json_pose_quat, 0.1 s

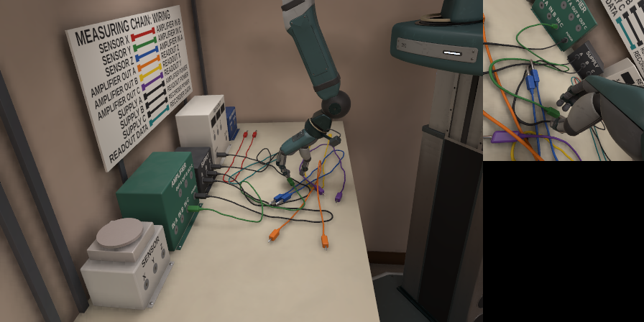R 345 -208 46, -6 -13 -99, 89 -45 0, 26, tips 15 26 124, 23 68 126, 6 68 126. Base. Camera 780 656 567, -27 -86 -44, -94 34 -9
{"arm": {"position": [0.345, -0.208, 0.046], "rotation": [0.037, 0.849, 0.524, -0.061], "gripper": 0.026, "thumb": [0.015, 0.026, 0.124], "index": [0.023, 0.068, 0.126], "middle": [0.006, 0.068, 0.126]}, "base": [0.000, 0.000, 0.000]}

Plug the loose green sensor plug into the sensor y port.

{"arm": {"position": [0.351, -0.212, 0.040], "rotation": [0.037, 0.849, 0.523, -0.062], "gripper": 0.027, "thumb": [0.015, 0.026, 0.125]}}
